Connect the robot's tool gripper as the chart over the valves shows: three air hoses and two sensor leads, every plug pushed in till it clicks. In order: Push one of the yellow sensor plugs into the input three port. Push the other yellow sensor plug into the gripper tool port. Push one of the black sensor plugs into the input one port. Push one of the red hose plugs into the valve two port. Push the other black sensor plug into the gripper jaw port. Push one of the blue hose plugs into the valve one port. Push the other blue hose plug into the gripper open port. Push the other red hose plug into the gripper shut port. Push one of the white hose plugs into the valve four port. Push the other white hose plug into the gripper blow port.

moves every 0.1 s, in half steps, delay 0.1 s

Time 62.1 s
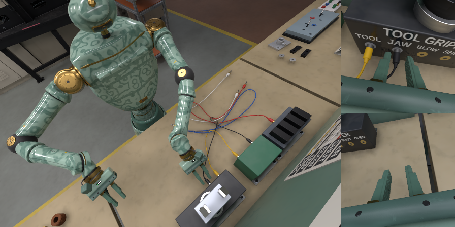C556 R421665263555564447430500428028e322621315 L505684280545560433417501445028e497622382

L476474553502534502500e580460546
L479478555502536502500
L483486555502538502500
L487492555502538500500
L491496556502538500500
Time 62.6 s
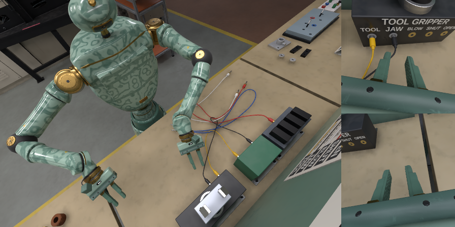C556 R421665263555564447430500428028e322621315 L499678293525561425405500469028e517612394

L491498556502538502500
L491500558504538500500
L493500558504538500500
L493500558502538500500
L493500558502538500500
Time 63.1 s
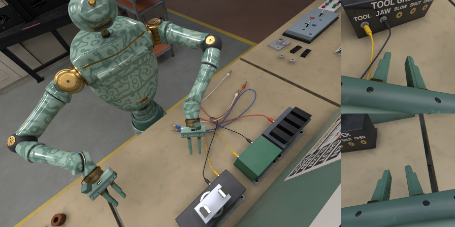C556 R421665263555564447430500428028e322621315 L497677309495563422400501507028e529606407

L493500558502538500500
L493500558502538500500
L493500560504538500500
L493498560504538500500
L493498560502538500500
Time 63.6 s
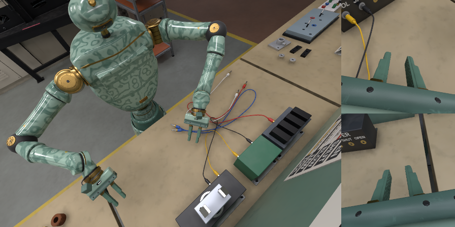C556 R421665263555564447430500428028e322621315 L495677325469564430409501540028e534598417

L495500562502538500500
L495500562502538500500
L495500560502538498500
L493504558502538498500
L491506554502538498500
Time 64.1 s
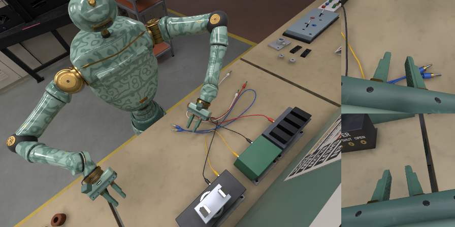C556 R421665263555564447430500428028e322621315 L494677341448565445428501569028e536591422

L490512548502538498500e502506502
L488518541502538498500e502518498
L487522531502534500500e500524492
L487522521502528500500e499526488
L487522511502522498500e499526488
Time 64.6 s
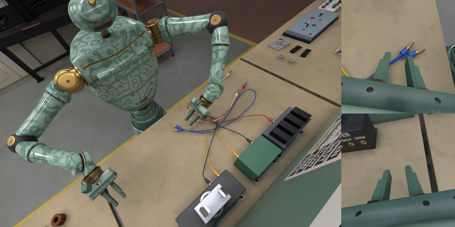C556 R421665263555564447430500428028e322621315 L491681353433566466455501589028e536593423

L490518506500516498500
L494510502500508500500
hold
hold
hold
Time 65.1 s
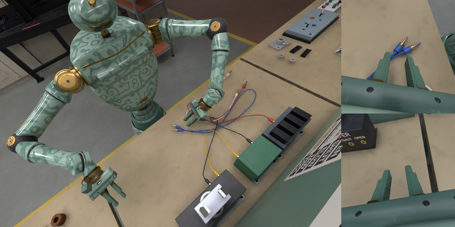C556 R421665263555564447430500428028e322621315 L489685354430567475466500594028e536598420

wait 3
L498498500
hold
L500498500
hold
L500500500500502500500
L498500502500508500500
L496498502500514500500e496506490
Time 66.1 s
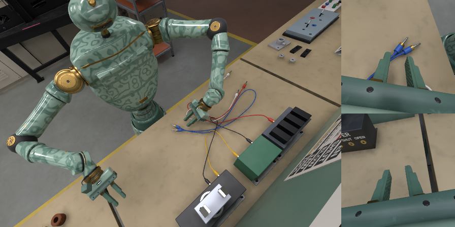C556 R421665263555564447430500428028e322621315 L489685354430567476467500595028e536598420

L494498502500522498500e496514490
L494500504500526498500
L494500504500530500500e491518480
L492498504500532500500e489520477
L494500504502528498500e489520477
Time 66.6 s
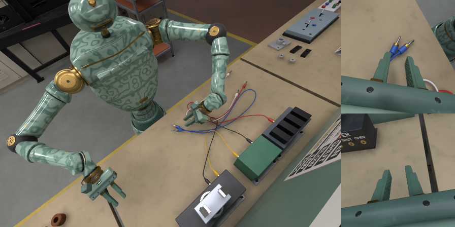C556 R421665263555564447430500428028e322621315 L488684355427567490487500599028e534601416

L496500502500524498500
L496500502500520500500e493516486
L496498502500514500500
hold
L500498500500502500500
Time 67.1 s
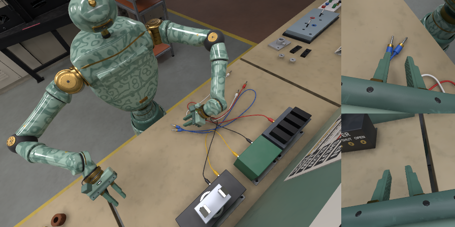C556 R421665263555564447430500428028e322621315 L486684355427568506509500600028e532605411

hold
hold
L486504505500508500487e498514498
L474510509500518500500e491522486
L463516510500526500500e483522475
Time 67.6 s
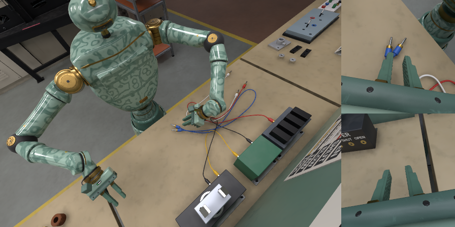C556 R421665263555564447430500428028e322621315 L484685356427568510513500599015e531606411

L455520512500530500500e476516463
L451522514500534500500
L451522514500534500500e468520460
L455528514500528498500e473530471
L461534514500522498500
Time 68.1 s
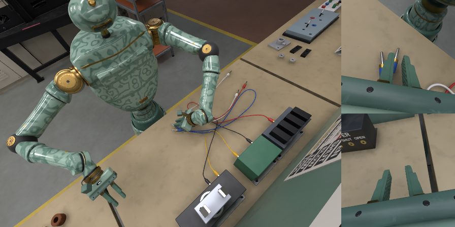C556 R421665263555564447430500428028e322621315 L472691359433567531541500591015e525612401

L471532513500512500500
L482524507500504500500
L492514504500502500500
hold
hold
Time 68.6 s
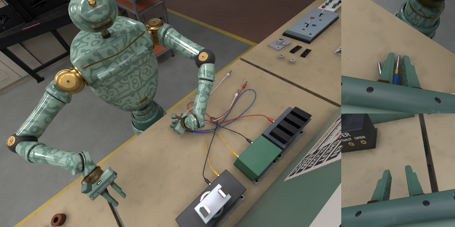C556 R421665263555564447430500428028e322621315 L467698361436568536549500587015e520618398

L500500502500500500485
hold
hold
hold
L502498502
L503488512
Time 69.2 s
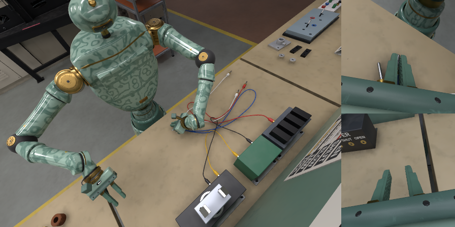C556 R421665263555564447430500428028e322621315 L467698361436568536549500587005e520618398

L505482524
L507494526
L507512522
L503512512
L500504504500500500513
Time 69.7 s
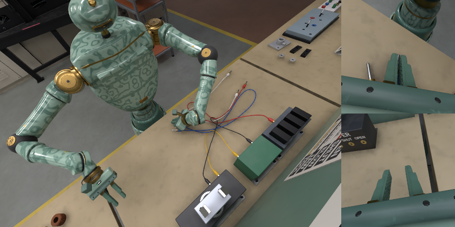C556 R421665263555564447430500428028e322621315 L468697366436568536549500587005e524616401

hold
L500500502
hold
L500496500
L500478500
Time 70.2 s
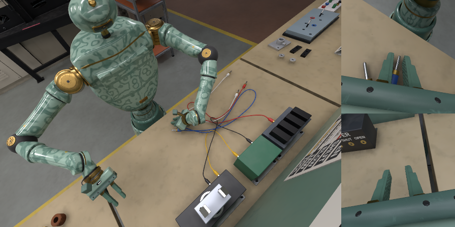C556 R421665263555564447430500428028e322621315 L469698367436568536549500587018e524617402

L506462496500500500510
L525456487
L545458476
L558466469
L562474467e494500494
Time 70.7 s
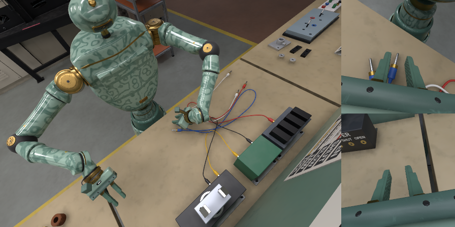C556 R421665263555564447430500428028e322621315 L474689364436568536549500587028e525611402

L553482470
L541488478
L523494489
hold
hold
